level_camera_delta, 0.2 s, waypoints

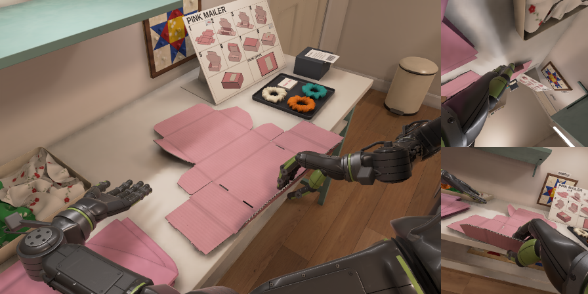R 156 546 505, -56 82 -10, -65 -36 67, 14, tips 15 31 124, 21 61 125, 4 59 125, -13 58 122, -28 61 109. L -211 445 491, 28 -48 83, -20 -87 -44, 29, tips 55 -104 74, 27 -143 97, 4 -153 102, -18 -145 97, -39 -121 88. Base. Camera 596, 0 64 77, 100 0 0

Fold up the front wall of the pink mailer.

R499500500500499499488t500506500i500492500m500492500r500494499l500492500 L500500500500501501499t500500500i500500500m500500500r500501501l500501500 B500500500
